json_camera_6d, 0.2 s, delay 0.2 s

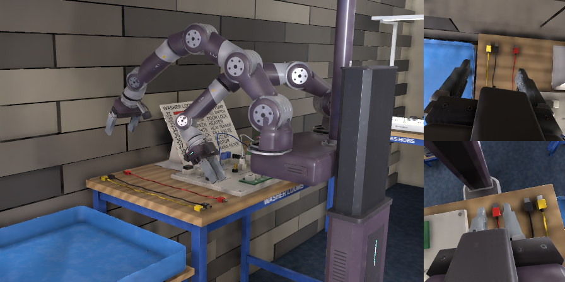R 19 122 1481, 49 83 -27, -65 14 -74, 32. L -331 -44 1620, -39 74 55, 72 -13 68, 85. Base. Camera 479, 1 -98 -20
{"right": {"position": [0.019, 0.122, 1.481], "rotation": [0.575, -0.542, -0.613, -0.655, 0.144, -0.742], "gripper": 0.032}, "left": {"position": [-0.331, -0.044, 1.620], "rotation": [-0.573, -0.660, 0.486, 0.723, -0.129, 0.679], "gripper": 0.085}, "base": [0.000, 0.000, 0.000]}

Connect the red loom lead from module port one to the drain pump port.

{"right": {"position": [0.019, 0.127, 1.482], "rotation": [0.579, -0.539, -0.612, -0.652, 0.144, -0.745], "gripper": 0.032}, "left": {"position": [-0.333, -0.041, 1.624], "rotation": [-0.574, -0.661, 0.484, 0.721, -0.129, 0.680], "gripper": 0.085}, "base": [0.000, 0.000, 0.000]}
